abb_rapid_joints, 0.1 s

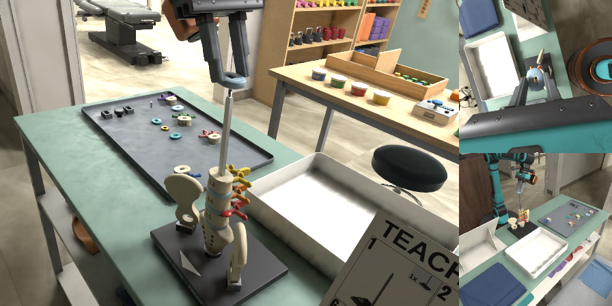R joints 1 -3 88 -23 93 -92, 623 -98 1126, 3 -39 -92, -100 0 -3, 33. Camera 337 -446 1268, 56 65 -52, 79 -60 10
MoveAbsJ [1.1,-3.3,87.8,-22.8,92.7,-92.4], vmax, fine, tool0;
g_MoveTo 32.7;

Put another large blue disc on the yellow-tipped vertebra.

MoveAbsJ [1.1,-3.5,89.6,-22.8,91.2,-91.8], vmax, fine, tool0;
g_MoveTo 0.0;
